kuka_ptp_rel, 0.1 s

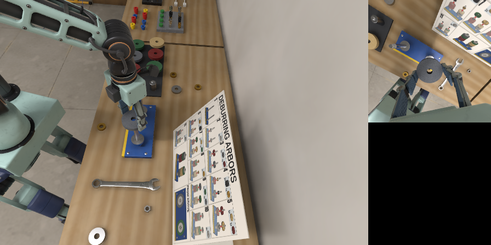R joints 32 13 58 116 -12 57 -28, 398 132 192, 0 0 -100, 86 -51 0, 72. Torso joints 330. Base. Camera 600 -221 758, -6 56 -83, 97 23 9

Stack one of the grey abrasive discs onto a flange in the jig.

PTP_REL {A1 -0.64, A2 0.82, A3 -0.50, A4 0.55, A5 -0.91, A6 -1.01, A7 0.79}
GRIP(63.7)
